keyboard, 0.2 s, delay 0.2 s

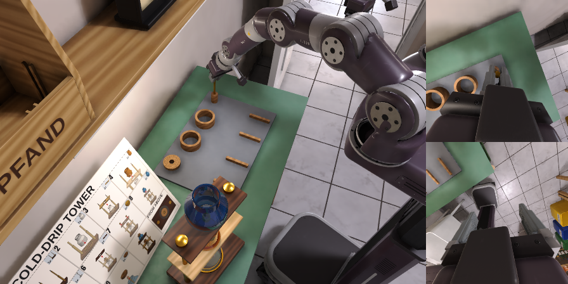R 449 625 939, 0 100 0, 67 0 74, 94. L 17 824 943, -26 88 39, 84 0 54, 13. Base. Camera 959, 1 79 61, 100 -1 0

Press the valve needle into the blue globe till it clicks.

L> r19 x6
